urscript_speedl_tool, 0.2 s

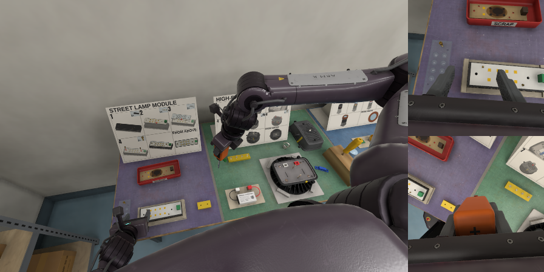R 63 530 343, -16 97 15, 70 1 71, 42. L -256 716 152, -11 78 62, 98 0 18, 68. Base. Head -22 53. Camera 817, 0 80 60, 100 0 0

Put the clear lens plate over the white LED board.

speedl(in_tool([0.000, 0.000, 0.000, 0.00, 0.00, 0.00]), a=5) # right
rq_move(182) # right
speedl(in_tool([-0.012, -0.220, -0.023, 0.00, 0.15, 0.01]), a=5) # left
rq_move(97) # left
set_base([0.000, 0.000, 0.00])
set_head([0.00, 0.00])
